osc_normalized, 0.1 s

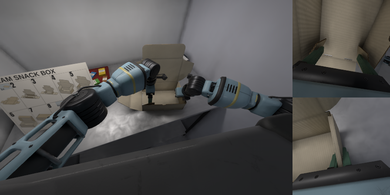R 519 -309 30, 42 -6 -91, -14 -99 0, 10. L 542 -107 54, -1 0 -100, -99 14 1, 105. Base. Head -11 53. Camera 168 -14 544, 59 -12 -80, -19 -98 0

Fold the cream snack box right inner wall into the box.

[0.000, 0.000, 0.000, 0.000, 0.000, 0.000, 0.83, 0.002, 0.034, 0.093, 0.000, 0.000, 0.000, -0.74, 0.000, 0.000, 0.000, 0.000, 0.000]
